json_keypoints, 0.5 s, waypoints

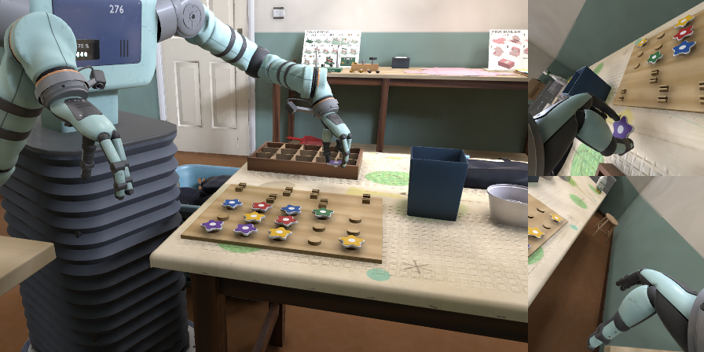R 419 -196 171, 0 0 -100, 100 0 0, 81, tips 13 -10 103, 18 89 104, 3 89 105. L 446 382 67, 0 0 -100, -98 20 -1, 22, tips 13 -15 104, 13 -62 105, 5 -38 53. Base. Camera 936 -476 364, -61 73 -32, 77 64 0
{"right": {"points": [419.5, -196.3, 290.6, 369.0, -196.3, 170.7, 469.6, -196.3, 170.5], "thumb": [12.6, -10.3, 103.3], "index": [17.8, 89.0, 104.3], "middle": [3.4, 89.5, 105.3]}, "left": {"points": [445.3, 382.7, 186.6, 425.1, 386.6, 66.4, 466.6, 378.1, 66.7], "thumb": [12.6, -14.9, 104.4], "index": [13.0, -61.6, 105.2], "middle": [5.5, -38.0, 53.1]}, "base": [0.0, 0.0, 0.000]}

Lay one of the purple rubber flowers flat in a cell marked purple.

{"right": {"points": [419.5, -196.4, 290.5, 369.1, -196.4, 170.6, 469.7, -196.5, 170.4]}, "left": {"points": [380.0, 463.3, 186.0, 366.8, 467.3, 66.1, 393.2, 460.4, 66.0], "thumb": [12.8, -23.2, 103.2], "index": [13.7, -53.4, 104.3], "middle": [5.5, -37.5, 53.6]}, "base": [0.1, 0.1, 0.000]}
